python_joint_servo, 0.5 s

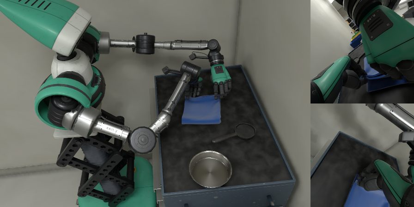R joints 63 20 -53 88 72 -86 -18, 480 15 47, -12 -11 -99, 27 95 -14, 1, tips 14 37 126, 22 51 126, 4 54 127, -13 51 123, -29 53 111. L joints 76 9 -57 40 105 -73 -70, 608 -21 52, 0 -27 -96, -2 96 -27, 2, tips 15 -34 125, 22 -50 125, 3 -51 125, -13 -50 122, -28 -50 109. Torso joints 312. Camera 398 -898 889, -6 72 -69, 99 -4 -13
right.servo_j([1.101, 0.348, -0.923, 1.540, 1.262, -1.494, -0.307])
right.gripper.move(0.001)
right.move_thumb(0.014, 0.037, 0.126)
right.move_index(0.022, 0.051, 0.126)
right.move_middle(0.004, 0.054, 0.127)
right.move_ring(-0.013, 0.051, 0.123)
right.move_little(-0.029, 0.053, 0.111)
left.servo_j([1.325, 0.165, -0.996, 0.703, 1.828, -1.279, -1.221])
left.gripper.move(0.002)
left.move_thumb(0.015, -0.034, 0.125)
left.move_index(0.022, -0.050, 0.125)
left.move_middle(0.003, -0.051, 0.125)
left.move_ring(-0.013, -0.050, 0.122)
left.move_little(-0.028, -0.050, 0.109)
torso.move(0.312)

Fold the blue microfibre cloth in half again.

right.servo_j([1.109, 0.329, -0.928, 1.524, 1.256, -1.493, -0.301])
right.gripper.move(0.096)
right.move_thumb(0.015, -0.012, 0.124)
right.move_index(0.021, 0.106, 0.124)
right.move_middle(0.004, 0.107, 0.126)
right.move_ring(-0.012, 0.107, 0.121)
right.move_little(-0.028, 0.105, 0.102)
left.servo_j([1.326, 0.171, -0.990, 0.693, 1.830, -1.289, -1.233])
left.gripper.move(0.042)
left.move_thumb(0.015, -0.019, 0.124)
left.move_index(0.021, -0.075, 0.125)
left.move_middle(0.004, -0.075, 0.126)
left.move_ring(-0.013, -0.075, 0.122)
left.move_little(-0.028, -0.078, 0.109)
